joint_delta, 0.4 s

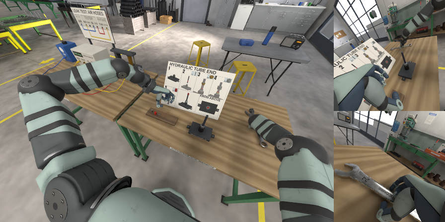R joints 96 6 18 46 40 -4 52, 711 -312 2, 42 12 -90, 28 -96 0, 21, tips 14 16 91, 13 63 92, 6 37 62, -8 34 58. L joints 132 63 56 108 42 -30 -57, 471 200 208, -24 -35 -91, -82 58 0, 26, tips 14 -13 91, 13 -66 91, 5 -36 62, -8 -34 55. Torso joints 743. Base. Head 25 49. Camera 124 36 613, 59 28 -76, 43 -90 0

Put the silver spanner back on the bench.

R573517509586511513495501t500500500i500500500m500500500r500500499 L476519466460486486433487t500493499i501507498m500500499r500500499 B500500500
